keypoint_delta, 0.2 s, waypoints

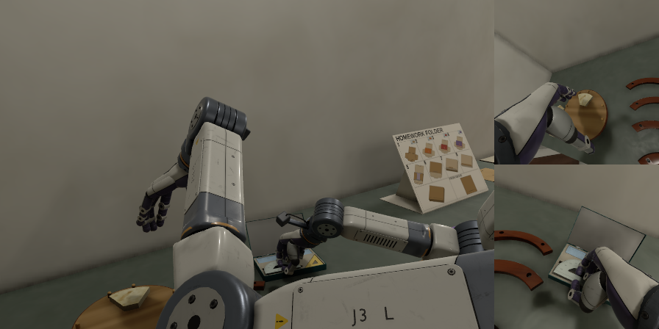R 70 523 852, -30 95 -9, -28 0 96, 3, tips 18 33 106, 18 59 108, 6 43 69, -10 41 61, -21 40 55. L -132 280 614, 0 100 0, 87 0 -49, 96, tips 15 12 123, 21 -106 124, 4 -106 125, -13 -107 122, -28 -104 102. Base. Camera 1296, -1 26 97, 100 4 0

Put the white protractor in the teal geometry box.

R499501499500500504502500495t500502499i500497499m500500500r500500500l501500501 L500500500 B500500500
